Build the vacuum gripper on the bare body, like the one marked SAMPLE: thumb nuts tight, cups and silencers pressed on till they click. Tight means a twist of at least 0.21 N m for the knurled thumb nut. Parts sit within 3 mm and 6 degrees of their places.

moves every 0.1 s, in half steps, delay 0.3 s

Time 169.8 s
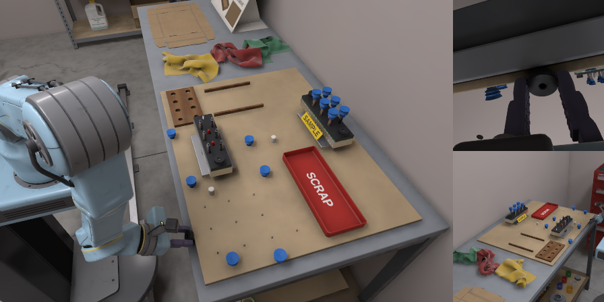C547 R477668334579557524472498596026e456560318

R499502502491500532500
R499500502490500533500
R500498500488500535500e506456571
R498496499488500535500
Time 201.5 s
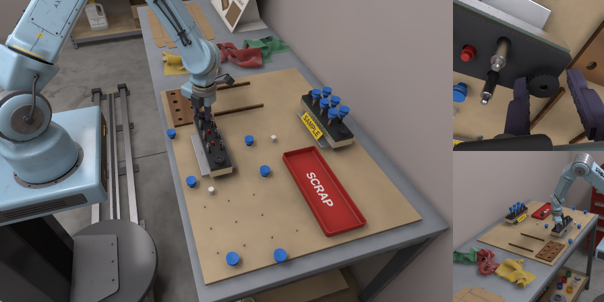C547 R483651426500600500420500560036e435534436

R500500516500382500500
R494500515499384502500
R490498513499384502500
R488498512500382500500
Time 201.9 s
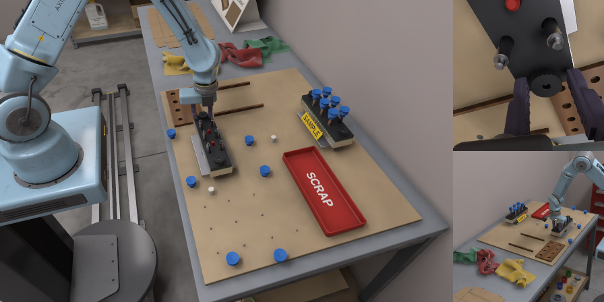C547 R484651429501600500401501487036e439531428

R485500510500384500500
R483502506500384500500
R483500501500386500500
R483500497500386500500
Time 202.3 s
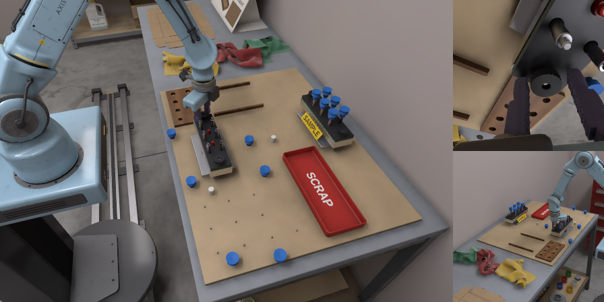C547 R482651432500600500457500410036e442529421

R484500495499386502500
R486500492500382500500
R488500488500386500500
R490500485500386500500
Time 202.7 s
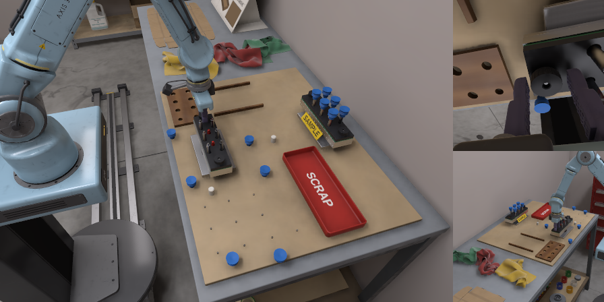C547 R478651432500600500531500405036e445527413

R493500484500382500500
R497500482500382500500
R501500482500390500500
R505500487500406500500
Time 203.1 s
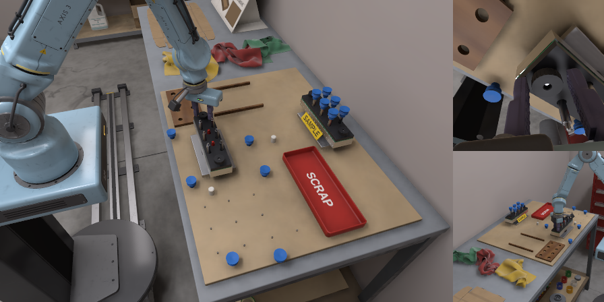C547 R476651430500600500593500463036e449527405

R510500492500428500486
R507500497500462500500
R503500499
hold
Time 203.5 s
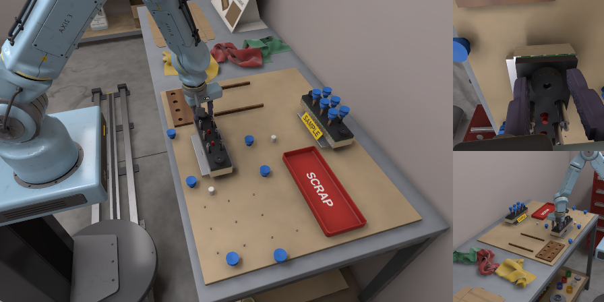C547 R476651427500600500590500544036e453528396

hold
hold
R498500499500500500490
hold
hold
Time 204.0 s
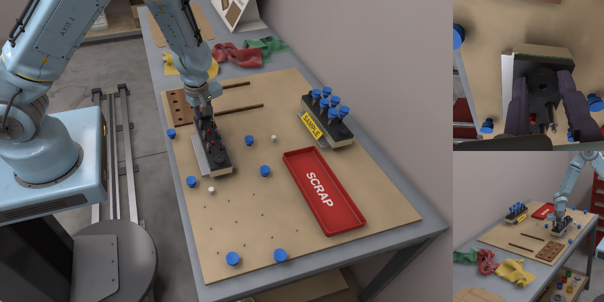C547 R477651426501600500581500558027e454528393

hold
R496500500500510500500
R495500504500534500500
R493500508500564500500
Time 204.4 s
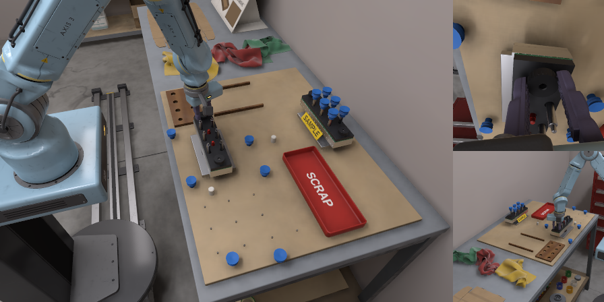C547 R477651426501600500581500559026e454528393

R494500510500592500500
R497500512502610501500
R499500513502618501500
R503500514500622500500
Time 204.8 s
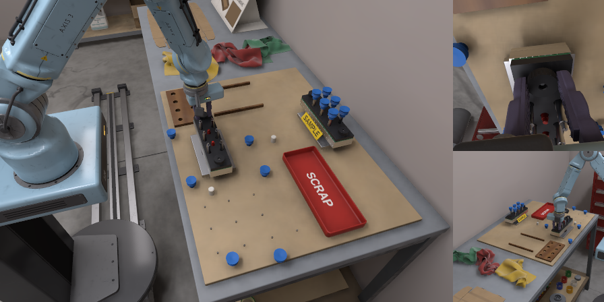C547 R477651427500600500593500538026e453528396

R506500513500620500500
R509500512500618500500
R511500509500618500500
R513500505500618500500
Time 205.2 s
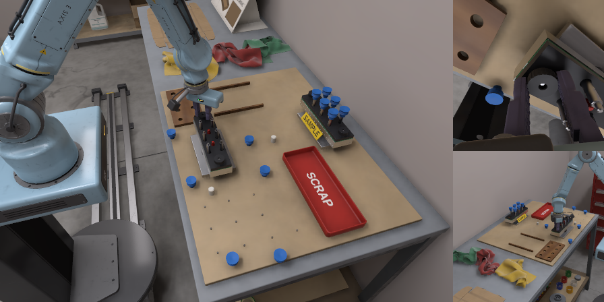C547 R477651430500600500584500446026e449527405

R515500502500618500500
R514500499500616500500
R514502497500616500500
R513502494500616500500
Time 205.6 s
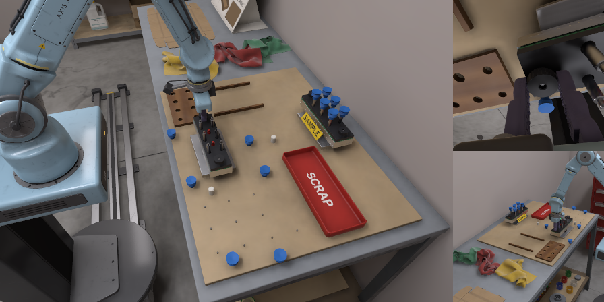C547 R479651432500600500511500401026e445528413

R511502490500616500500
R507502488500616500500
R505502487500616500500
R501502487500614500500
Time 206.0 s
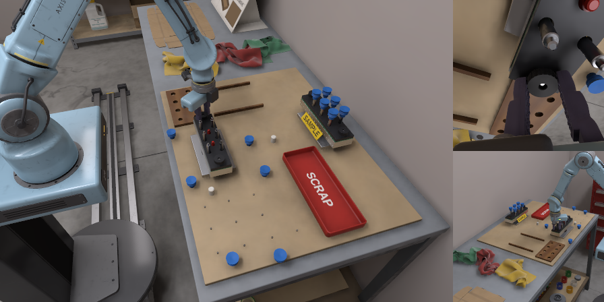C547 R482651431500600500430500429026e442529421

R499502486500614500500
R497500486500612500500
R494500490500596500500
R493500491500570500500
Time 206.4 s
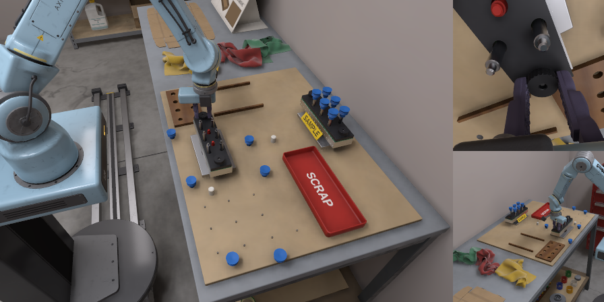C547 R483651428500600500400500508026e438532429

R496500495500538500500
hold
hold
R498500499500500500514
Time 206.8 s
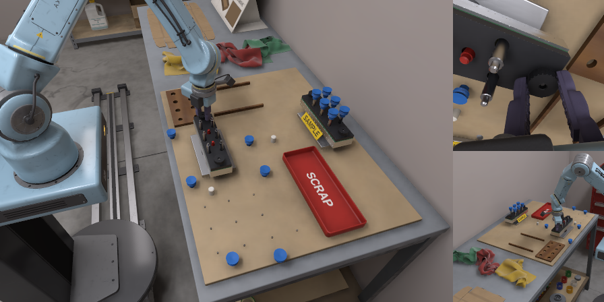C547 R482651426500600500422500563026e434535436

R498500499500500500509
hold
hold
R500500500500492500500
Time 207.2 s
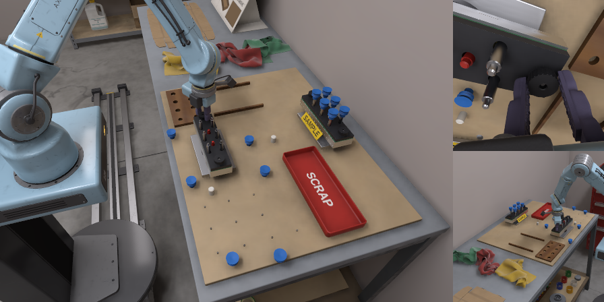C547 R482651426500600500427500568028e434535437

R503502502500468500500
R507502504500440500500
R509500508500414500500
R506498513500398500500
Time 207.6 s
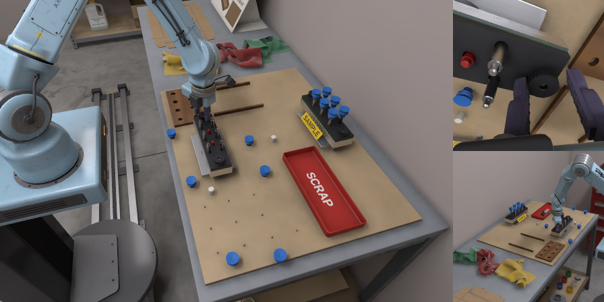C547 R482651426500600500425500567036e434535437

R502500515500392500500
R500500516500390500500
R495500516500390500500
R492500514500390500500
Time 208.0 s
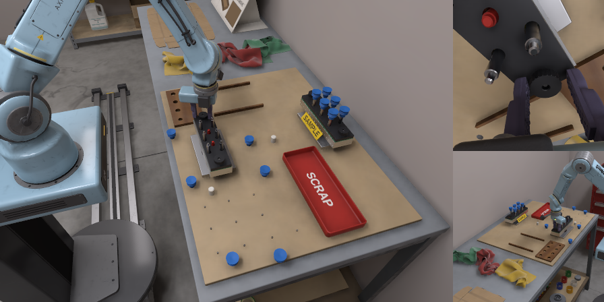C547 R484651428500600500400500503036e438533431

R488500512500392500500
R488500509498390499500
R484502507498390499500
R484500504500390500500
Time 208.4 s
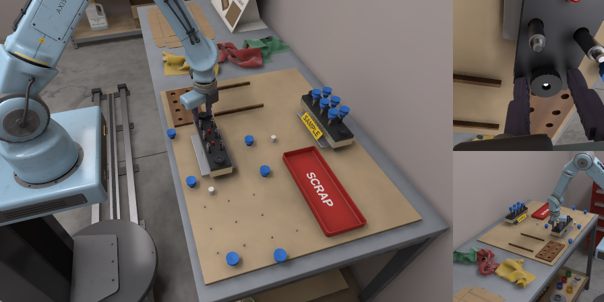C547 R483651431500600500430500429036e441530423

R484500500500390500500
R486500496500392500500
R487500495499390502500
R488500493500392500500
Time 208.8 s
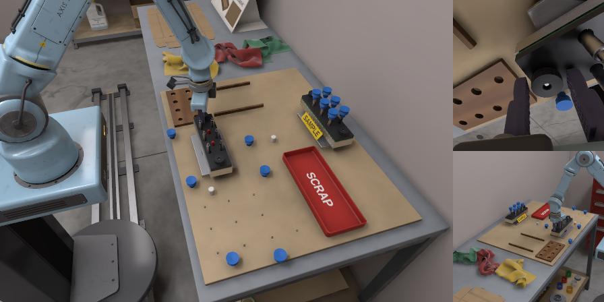C547 R479651433500600500505500400036e444528417

R487500490500394500500
R491500488500396500500
R498500487500412500500
R502500489500434500484
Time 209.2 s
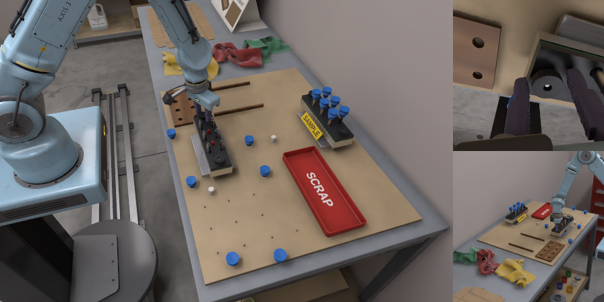C547 R477651432500600500570500429036e447527409

R501500494500464500500
hold
hold
hold
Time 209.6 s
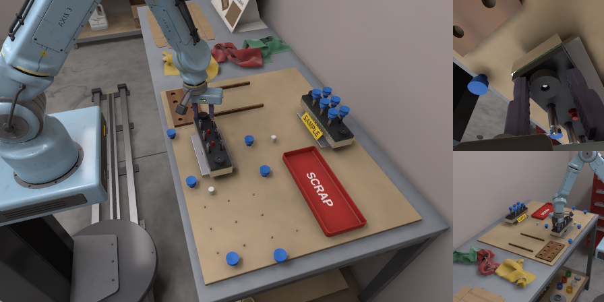C547 R476651429500600500600500491034e450527403

hold
R497500501500508500500
R498500503500532500490
R500500507500562500500
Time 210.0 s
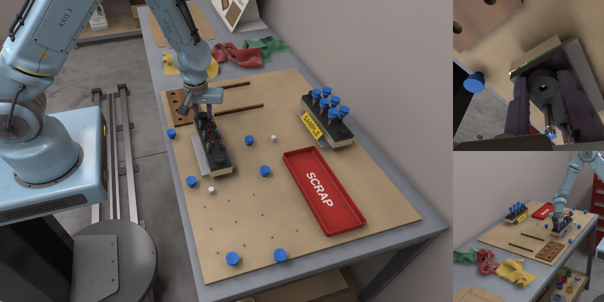C547 R476651429500600500600500493027e450527402

R501500510500588500500
R503500511500606500500
R506500510500616500500
R509500508500616500500
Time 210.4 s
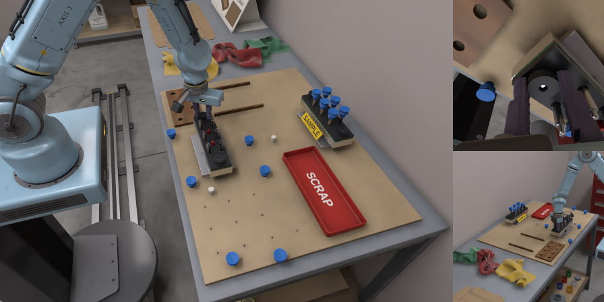C547 R477651430500600500593500463027e449527404

R510500506500618500500
R510500503500616500500
R510500499500618500500
R510500499500616500500
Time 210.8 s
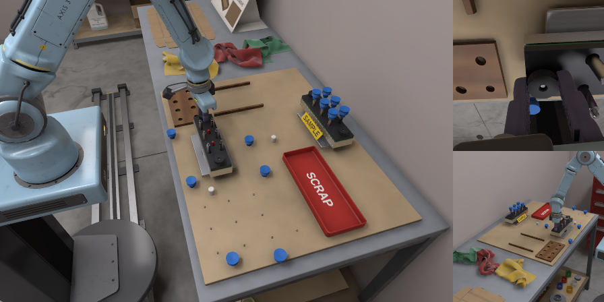C547 R479651432500600500535500406027e446528412

R509500496500614500500
R509500493500616500500e488506528
R505500491500618500500e486508527
R503500490500614500500e482508534
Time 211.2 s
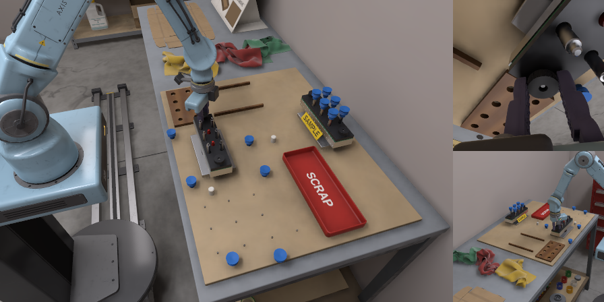C547 R481651431500600500453500412027e443529419

R501500491500606500500
R500500493500594500500
R500500493500582500500
R499500495501574498500
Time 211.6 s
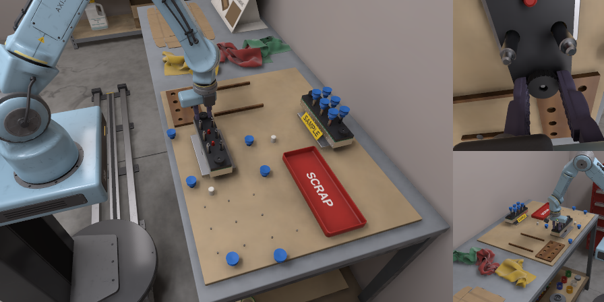C547 R483651429500600500403500476027e440531426

R498500496501562498500
R497500498500554500500
R497500498500548500500
R497500498500540500500
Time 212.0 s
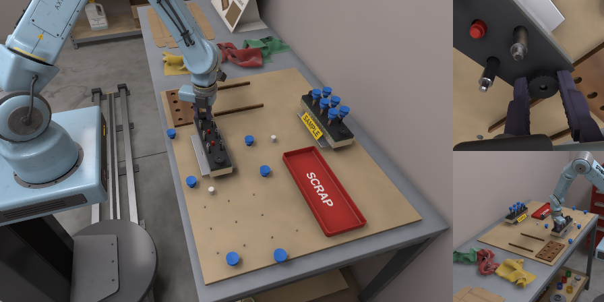C547 R483651427500600500404500528027e437533432

R497500501500528500500
R497500501500516500500
R497500501500512500500
R497500501500512500500
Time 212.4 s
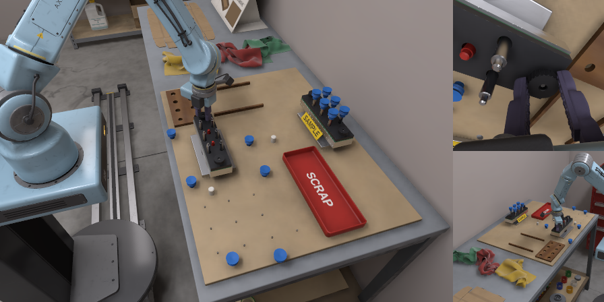C547 R482651426500600500419500559027e435534435

R497500501500510500500
R497500501500510500500
hold
R499500502
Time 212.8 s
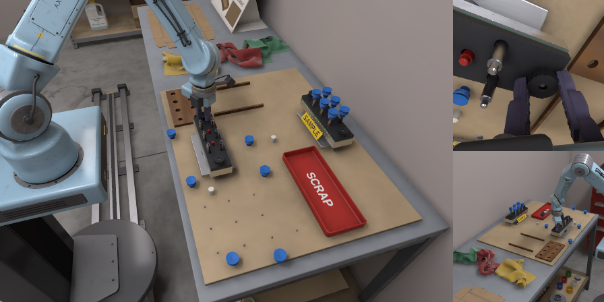C547 R482651426500600500424500564026e434535436

hold
hold
R499500502500502500514
R499500502500502500510
hold
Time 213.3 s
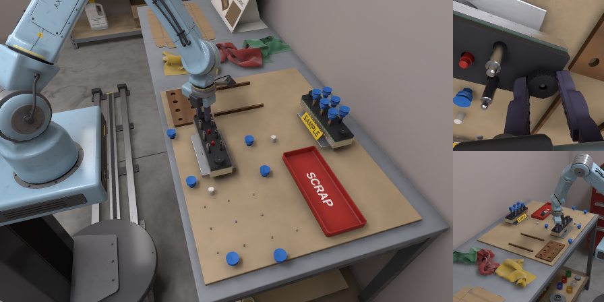C547 R482651426500600500425500567026e434535437

hold
R499500502502494501500
R503500502502470501500
R509500505500442500500
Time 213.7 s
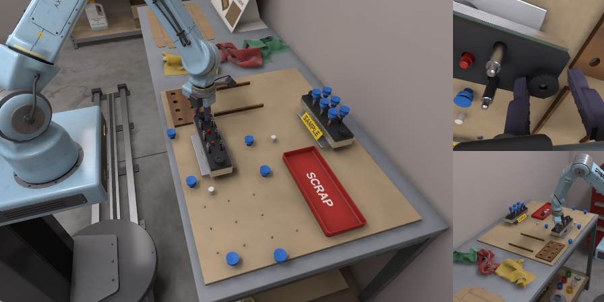C547 R482651426500600499426500567036e434535437

R510500511500416500500
R506500513500398500500
R503500514500390500500
R498498515500390500500
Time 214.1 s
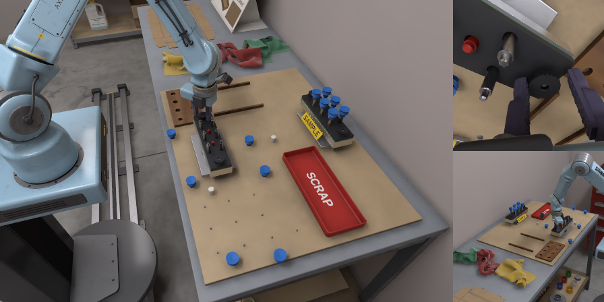C547 R483651427500600500413500549036e436534434

R495498516500390500500
R492500514500392500500
R489500510500392500500
R486500508500392500500
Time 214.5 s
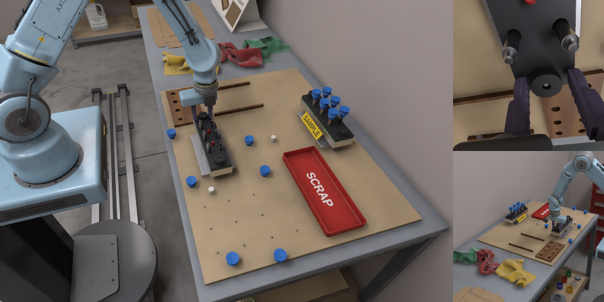C547 R483651430500600500408500461036e440531427

R484500507500390500500
R485500505499392502500
R484498500499388502500
R486498496500394500500
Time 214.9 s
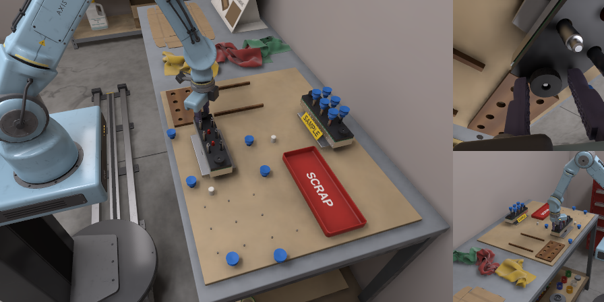C547 R481651432501600500457500410036e443529420

R491500492500412500500
R495502492500434500484
R497500493500464500500
hold
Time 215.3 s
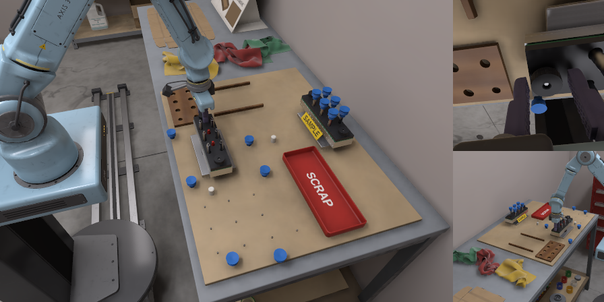C547 R478651432500600500544500410036e446528413

hold
R499500502500500500500
hold
R499500502500508500490
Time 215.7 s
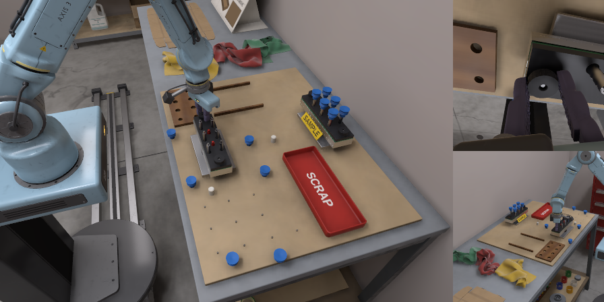C547 R478651431500600500564500423027e447527409

R501500503500532500500
R505500503500562500500
R500500500500500500500
hold
hold
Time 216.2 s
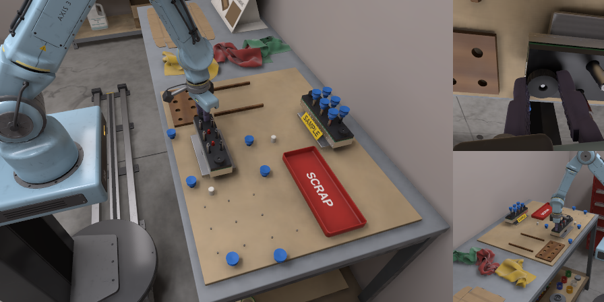C547 R478651431500600500553500415026e447527410

hold
hold
R500500500500500500500
R501500503500510500500
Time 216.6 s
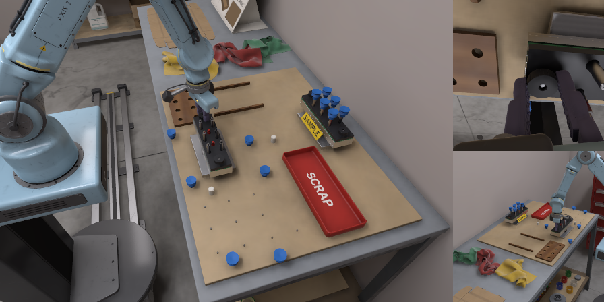C547 R478651431500600500557500418026e447527410

R501500503500520500500
hold
R500498500500508500500
hold
hold
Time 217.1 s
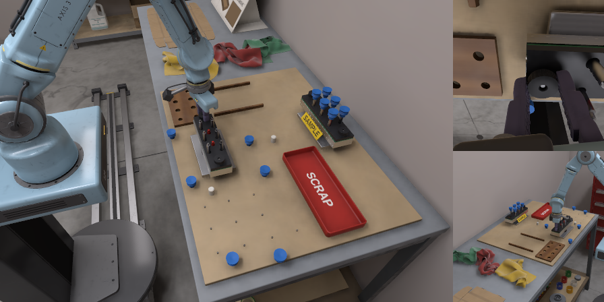C547 R478651431500600500553500415026e447528411

hold
R499498502500504500515
R499498502500504500512
R500500500
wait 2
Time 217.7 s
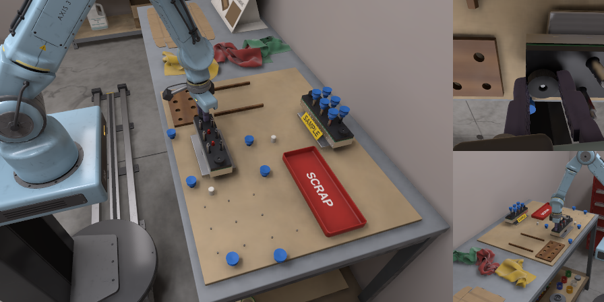C547 R478651432500600500550500414030e446528411

R499498502
R497494505
R500484504
R504472500
R522458494500502500500
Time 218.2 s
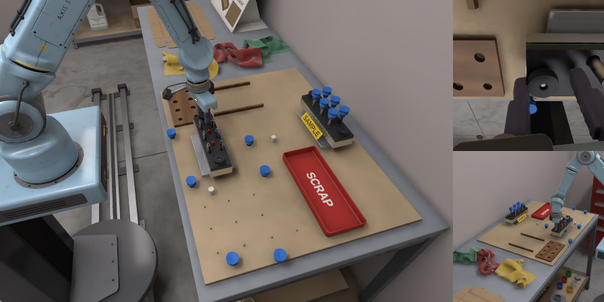C547 R478651432500600500549500413038e446527411

R543452491500502500494
R565456485500502500500
R580466483500504500500
R590494481500506500500
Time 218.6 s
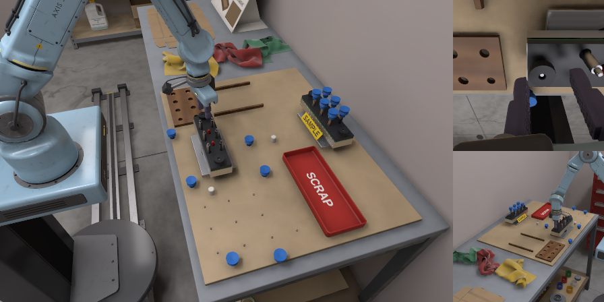C547 R480645432501600500549500413038e444524409

R596522483500506500500
R595546482500506500500
R593556481500506500500
R589558479500504500500
